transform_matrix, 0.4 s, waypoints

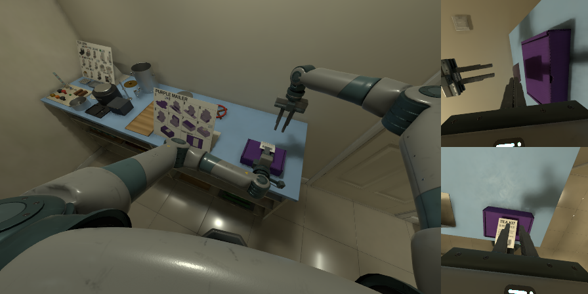R 700 -175 210, -17 3 -98, -19 -98 0, 26. L 589 -127 157, 92 -18 -34, -34 7 -94, 0. Base. Head 12 54. Camera 129 14 767, 57 12 -81, 21 -98 0
right matrix: 0.966 -0.193 -0.170 0.700 -0.189 -0.981 0.034 -0.175 -0.174 -0.001 -0.985 0.210; gripper: 0.026
left matrix: -0.196 -0.336 0.921 0.589 -0.981 0.068 -0.184 -0.127 0.000 -0.939 -0.343 0.157; gripper: 0.000
base: 0.000 0.000 0.000
head: 0.209 0.941

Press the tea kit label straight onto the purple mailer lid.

right matrix: 0.965 -0.201 -0.171 0.677 -0.198 -0.980 0.037 -0.150 -0.175 -0.002 -0.985 0.165
left matrix: -0.196 -0.337 0.921 0.587 -0.981 0.068 -0.184 -0.125 0.000 -0.939 -0.344 0.134
head: 0.206 0.940
